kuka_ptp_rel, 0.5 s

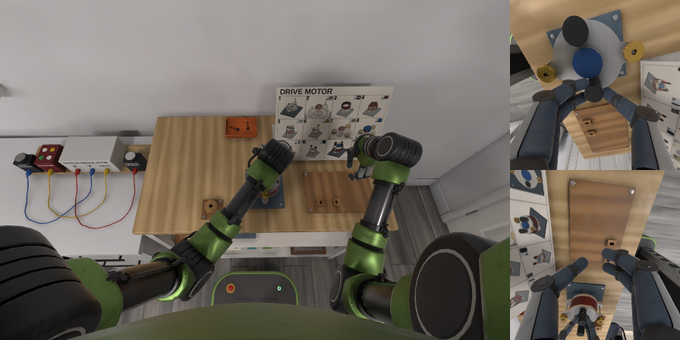R joints 20 -2 120 20 -83 152, 477 -324 1041, 0 0 -100, -98 -22 0, 20, tips 0 -19 145, 12 18 147, -12 18 146. L joints -39 9 99 -14 -70 -160, 489 -76 994, 1 1 -100, 95 -32 1, 18, tips 0 18 145, 12 -17 147, -12 -16 147. Torso joints 769. Base. Head 0 62. Camera 98 -2 1755, 47 0 -88, 0 -100 0

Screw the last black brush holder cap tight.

R: GRIP(20.0)
L: GRIP(33.0)
L: SET_thumb({thumb_x 0.0, thumb_y 17.9, thumb_z 3.8})
L: SET_index({index_x 0.0, index_y -15.4, index_z 3.3})
L: SET_middle({middle_x 0.0, middle_y -18.4, middle_z 2.6})
